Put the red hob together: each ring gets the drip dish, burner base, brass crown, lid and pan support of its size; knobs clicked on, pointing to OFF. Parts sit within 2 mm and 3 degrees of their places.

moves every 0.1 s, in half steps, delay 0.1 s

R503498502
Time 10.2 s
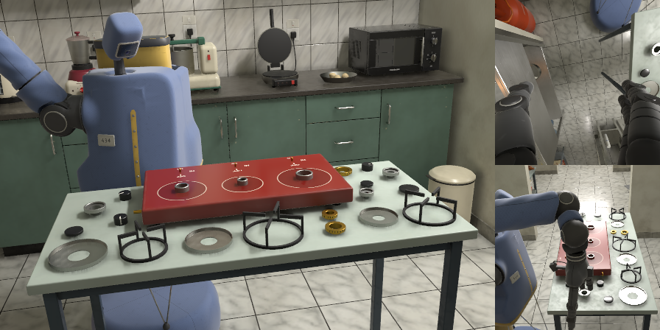C520 R276567574500600499600500492152t500408677i515590678m485590678e252489684

B499502501
B498506503
B496513506
R505494503 B493520508
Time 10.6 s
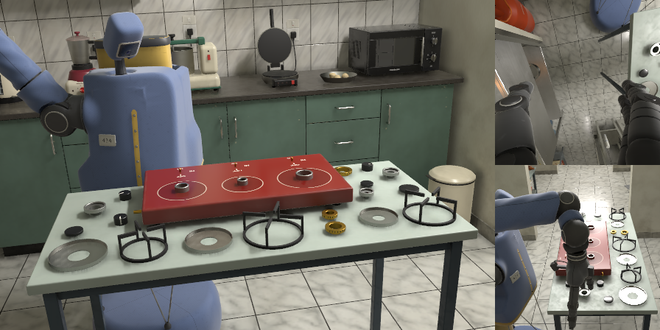C520 R278567574501600500600499492152t500408677i515590678m485590678e253489683

B491526511
B489532514
B486538517
B484544520
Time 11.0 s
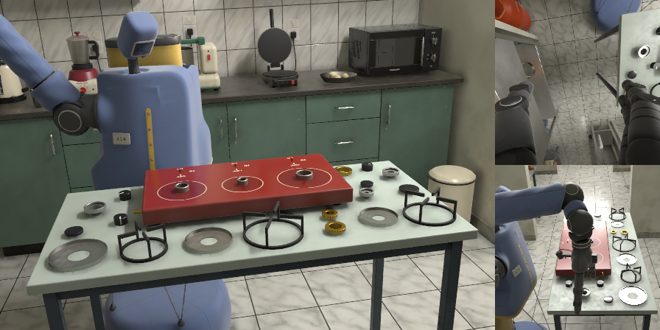C520 R296567574501600500600499496152t500408677i515590678m485590678e265489682

B482549522
B481553523
B479558526
B478562528
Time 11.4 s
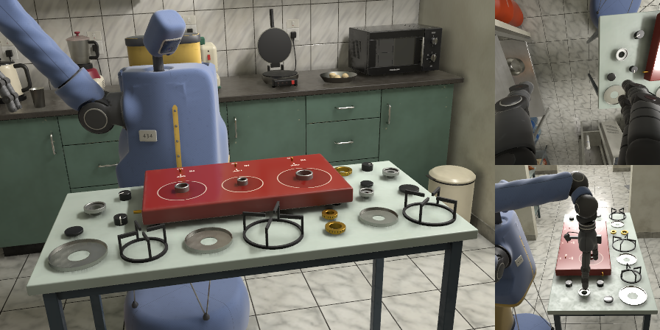C520 R327567574501600500600499503152t500408677i515590678m485590678e288489680

B477564528
B475567529
B475569531
B475570531
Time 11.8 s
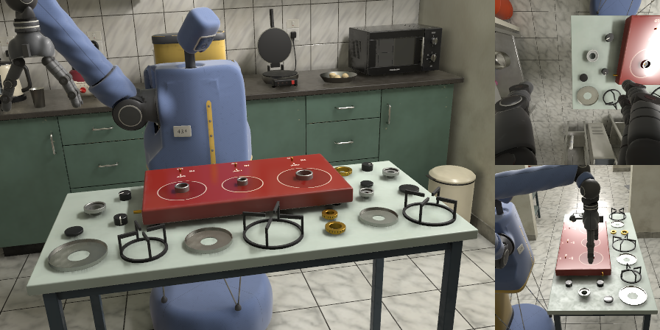C520 R363567577500600500599500510152t500408677i515590678m485590678e319489681

B474570531
B474570531
B474569531
B475567530
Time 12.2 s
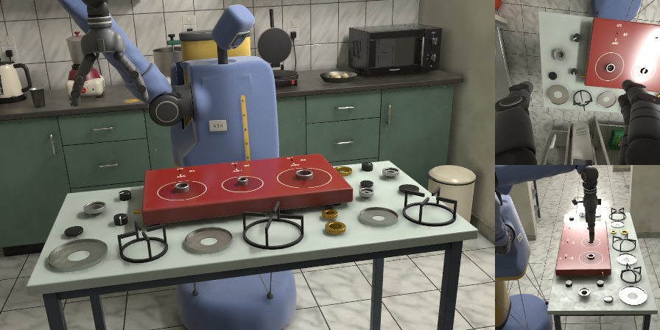C520 R411567586500600500598500520152t500408677i515590678m485590678e353489684

B476566530
B477564528
B478561527
B479557525
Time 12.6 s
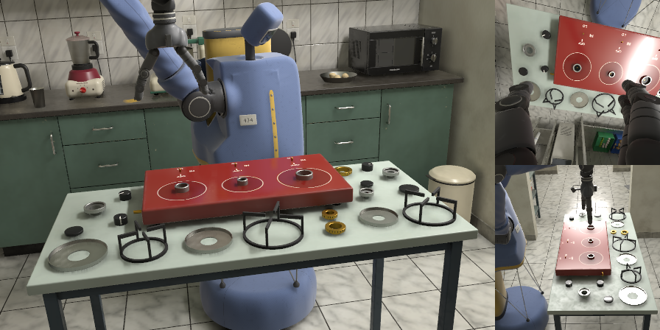C520 R450567597500600500596500529152t500408677i515590678m485590678e385489689

B481552523
B483547521
B485541518
B487536516
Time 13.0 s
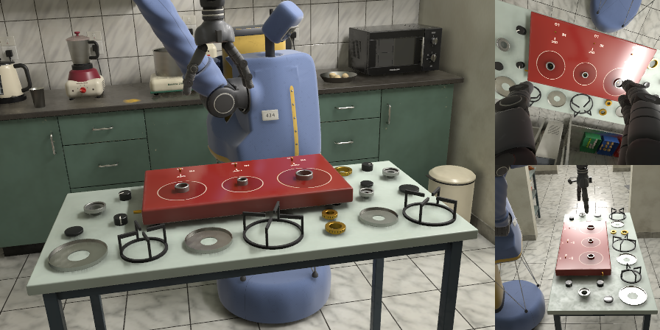C520 R480567608500600500594500535152t500408677i515590678m485590678e409489696

B489530514
B492524511
B494517507
B496510504
